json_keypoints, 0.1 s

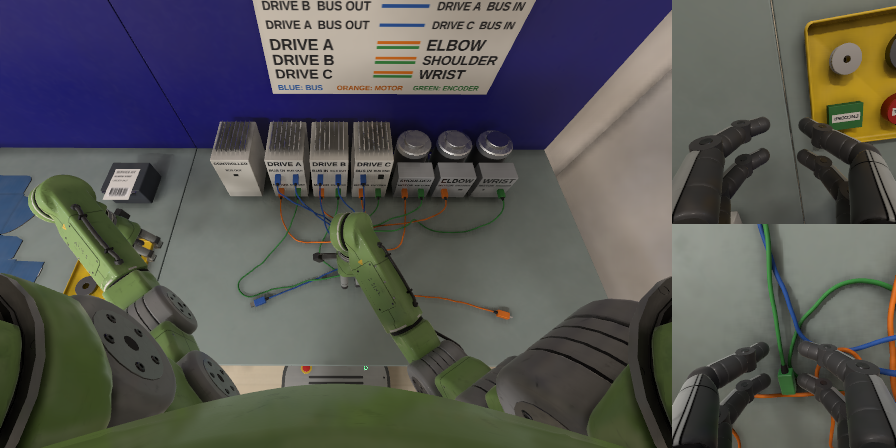R 364 -36 864, 0 -2 -100, 100 8 0, 28, tips 19 -22 146, 18 22 146, -18 21 146, -18 -22 146. L 395 502 942, 2 -1 -100, 18 98 -1, 28, tips 19 22 146, 18 -22 146, -18 -23 147, -18 22 146. Base. Head 0 62. Camera 97 2 1649, 47 0 -88, 0 -100 0
{"right": {"points": [363.5, -33.4, 983.8, 339.9, -38.0, 863.8, 387.7, -34.1, 863.8], "thumb": [18.8, -21.8, 146.4], "index": [18.4, 22.1, 146.2], "middle": [-18.4, 21.5, 146.2], "ring": [-18.4, -22.4, 146.4]}, "left": {"points": [392.3, 502.9, 1062.2, 399.2, 525.0, 942.1, 390.8, 478.2, 942.4], "thumb": [18.9, 21.7, 146.4], "index": [18.4, -21.9, 146.5], "middle": [-18.4, -22.7, 146.9], "ring": [-18.4, 22.3, 146.5]}, "base": [0.0, 0.0, 0.000], "head": [0.002, 1.080]}

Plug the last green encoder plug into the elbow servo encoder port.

{"right": {"points": [362.1, -33.7, 979.3, 338.7, -38.2, 859.2, 386.7, -34.2, 859.4], "index": [18.4, 22.0, 146.2], "middle": [-18.4, 22.6, 146.0], "ring": [-18.4, -23.1, 146.3]}, "left": {"points": [392.0, 502.6, 1062.4, 399.0, 525.0, 942.3, 390.6, 478.0, 942.5], "index": [18.4, -21.6, 147.0], "middle": [-18.4, -22.7, 147.1], "ring": [-18.4, 22.9, 146.0]}, "base": [0.1, 0.0, 0.000]}
